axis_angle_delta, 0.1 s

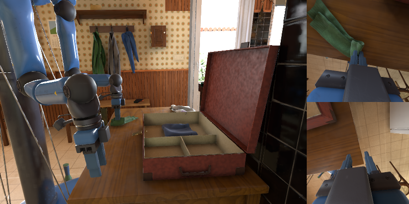R 382 -461 99, 9 0 -100, -5 -100 0, 40. L 355 83 56, -2 3 -100, 2 -100 -4, 6. Base. Camera 518 -887 388, 5 97 -24, 100 -6 -2

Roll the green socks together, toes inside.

right position: 0.0 0.0 0.0
left position: -0.1 0.5 0.2; rotation: -0.95 -0.04 -0.30 6.5; gripper: 0.0
base: 0.0 0.0 0.0
